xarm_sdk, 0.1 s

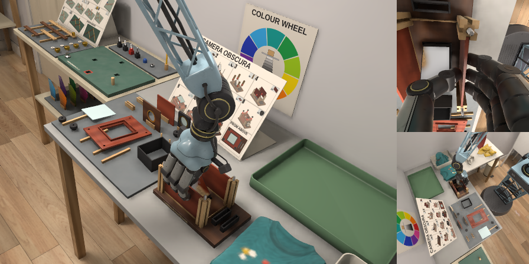R 560 -300 100, -10 14 -99, -99 3 10, 2, tips 0 -14 176, 30 11 179, 0 11 178, -30 12 179. Camera 55 -749 768, 62 52 -59, 69 -72 10
arm.set_servo_cartesian([560.5, -300.1, 100.3, 174.1, 7.7, -92.4])
arm.set_gripper_position(9)
arm.move_thumb(0.0, -13.6, 175.8)
arm.move_index(30.3, 11.0, 178.6)
arm.move_middle(0.0, 11.4, 177.9)
arm.move_ring(-30.3, 11.6, 178.5)

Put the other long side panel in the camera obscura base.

arm.set_servo_cartesian([560.5, -300.2, 106.7, 174.2, 7.7, -92.3])
arm.set_gripper_position(26)
arm.move_thumb(0.0, -16.4, 175.3)
arm.move_index(30.3, 13.5, 178.0)
arm.move_middle(0.0, 14.3, 177.4)
arm.move_ring(-30.3, 14.5, 178.0)
